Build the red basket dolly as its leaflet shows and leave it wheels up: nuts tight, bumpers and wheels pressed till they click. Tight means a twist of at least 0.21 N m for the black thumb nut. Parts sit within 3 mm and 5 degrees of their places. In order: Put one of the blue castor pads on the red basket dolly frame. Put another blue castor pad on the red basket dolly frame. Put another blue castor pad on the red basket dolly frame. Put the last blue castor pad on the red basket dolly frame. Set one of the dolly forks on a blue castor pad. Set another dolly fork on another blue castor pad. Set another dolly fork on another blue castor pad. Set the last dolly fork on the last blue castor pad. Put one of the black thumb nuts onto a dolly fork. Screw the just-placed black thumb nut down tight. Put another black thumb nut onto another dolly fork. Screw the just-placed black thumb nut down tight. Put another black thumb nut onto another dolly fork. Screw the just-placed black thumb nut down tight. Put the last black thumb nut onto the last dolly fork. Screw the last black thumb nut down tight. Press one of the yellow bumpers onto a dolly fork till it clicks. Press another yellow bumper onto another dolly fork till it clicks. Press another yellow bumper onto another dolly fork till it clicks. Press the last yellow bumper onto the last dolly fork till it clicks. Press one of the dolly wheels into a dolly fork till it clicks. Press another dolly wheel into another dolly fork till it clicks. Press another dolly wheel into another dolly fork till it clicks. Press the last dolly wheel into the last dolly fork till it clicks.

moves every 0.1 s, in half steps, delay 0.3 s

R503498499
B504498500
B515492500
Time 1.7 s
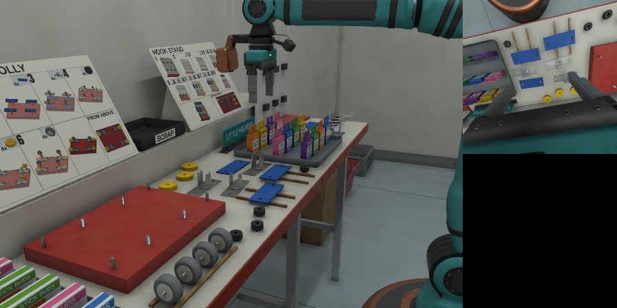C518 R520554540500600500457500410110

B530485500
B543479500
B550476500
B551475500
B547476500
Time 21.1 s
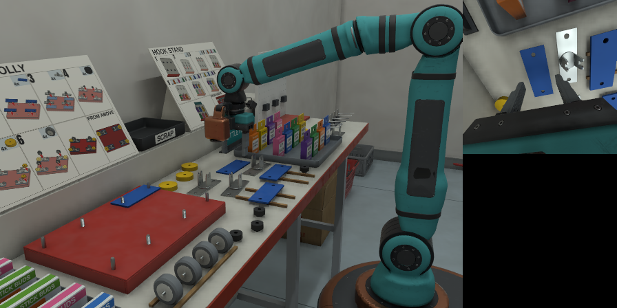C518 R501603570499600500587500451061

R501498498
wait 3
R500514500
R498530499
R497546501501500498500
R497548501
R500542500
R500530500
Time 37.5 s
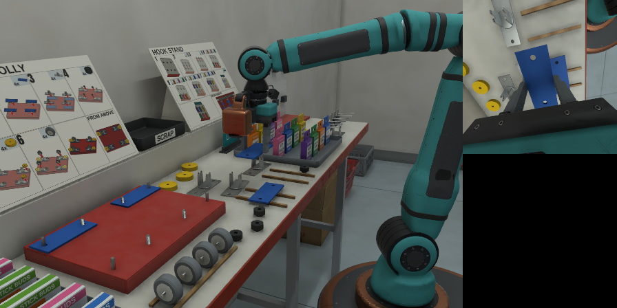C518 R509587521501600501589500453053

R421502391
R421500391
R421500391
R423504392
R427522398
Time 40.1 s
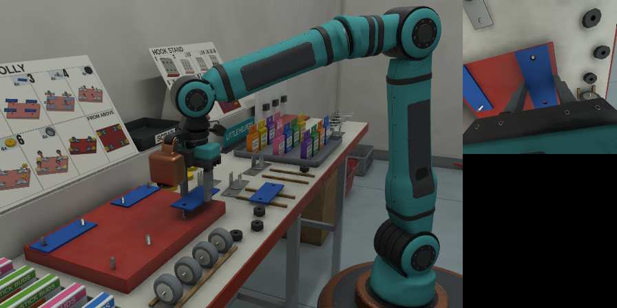C518 R478601478500600500589500454053

R502512501
hold
hold
R502498501499500502515
R502498501499500502514
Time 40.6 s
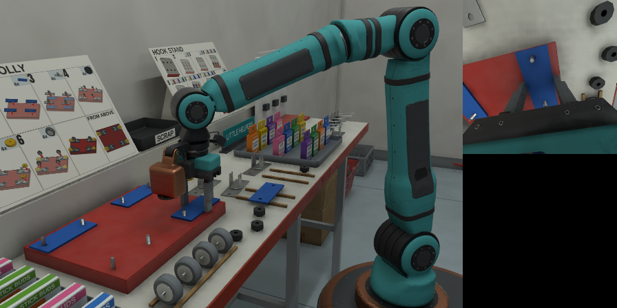C518 R478606478500600500589500454053

hold
R502498501
R502494501
R504474502
R508452506500498500500
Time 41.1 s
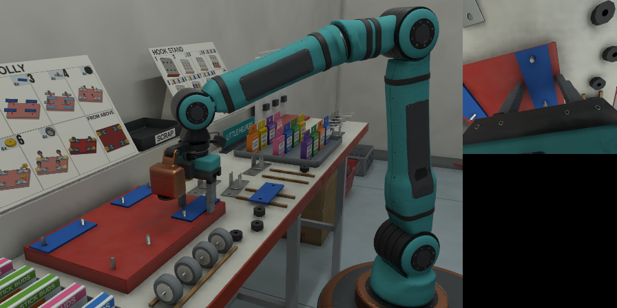C518 R478607478499600500589501453067

R529430519
R552426536500498500500
R577440553500498500500
R593466567500496500500
R601490573
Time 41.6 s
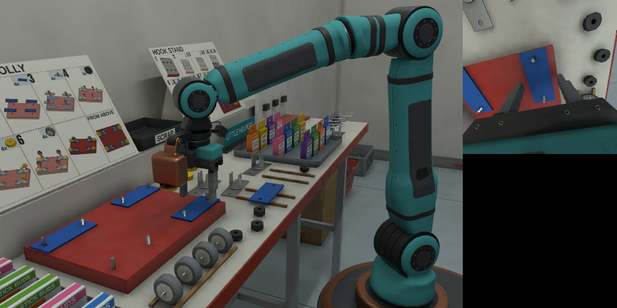C518 R481597480499600500589501454067

R603502574
R605506574500498500500
R605508574
R603512574501498498500
R596516566501498498500
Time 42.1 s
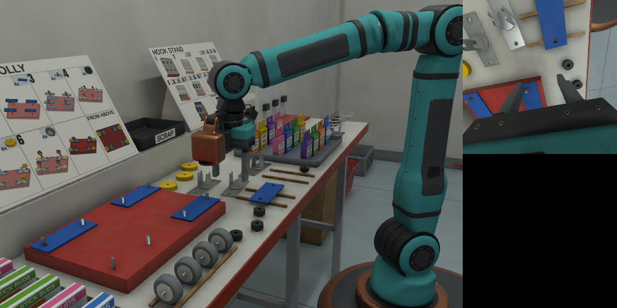C518 R504594497499600499590501456067

R570526550
R544532530502498501500
R519528513
hold
hold
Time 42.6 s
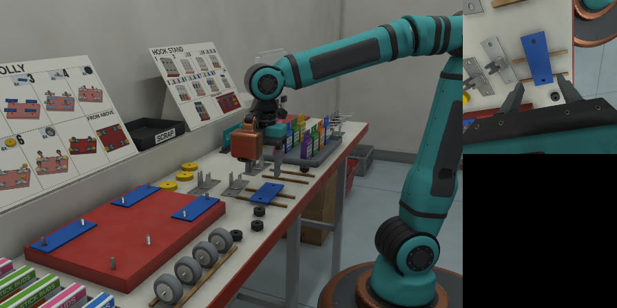C518 R520599508499600499591500458067

hold
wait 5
R501514498
R501530498501500498500
R499546497
R499550497
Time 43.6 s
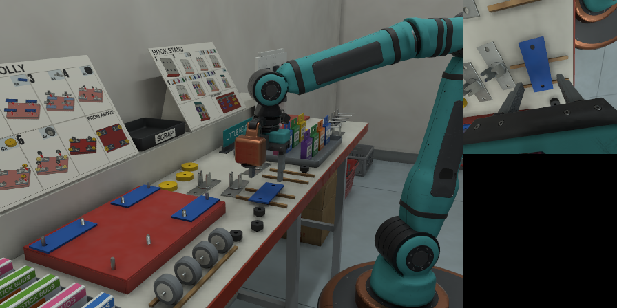C518 R520601509499600500591501458067

R501542498
R502530501
R502516501
hold
hold
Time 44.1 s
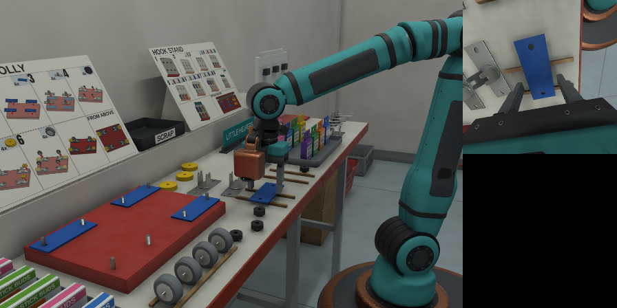C518 R520611508500600500591500458067

hold
R503498499498500499474
hold
hold
hold
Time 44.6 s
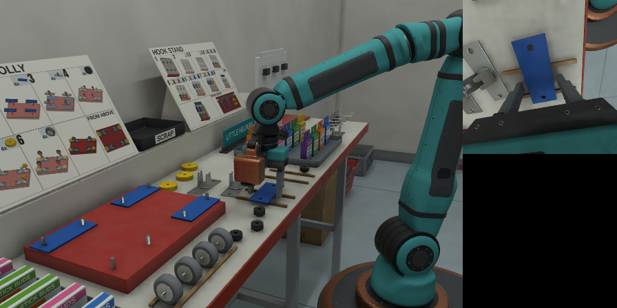C518 R520612508500600500591500458056

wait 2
R501474498
R498446495
R485418480
R472408464502502501500
R464424453
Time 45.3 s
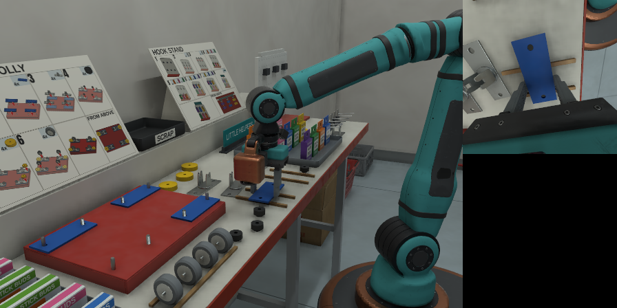C518 R520608508500600499591499458053

R467448457500502500500
R478474471
hold
hold
hold
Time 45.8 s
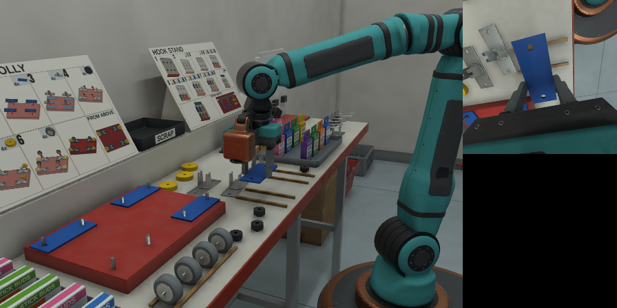C518 R513594500500600500590500457053

R486492483
R469488462
R447488433
R432490416
R423494403500502500500
R418498398
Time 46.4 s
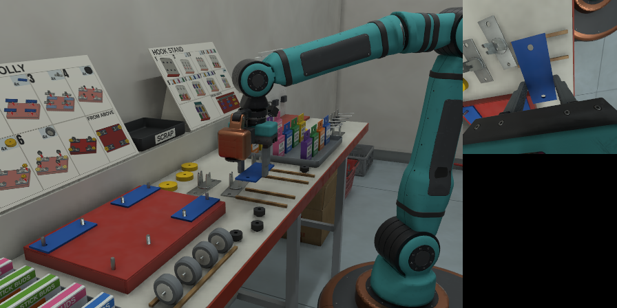C518 R508593494500600500590500457053

R418500398
R418500398
R418500398
R417500400497502501500
R417500400
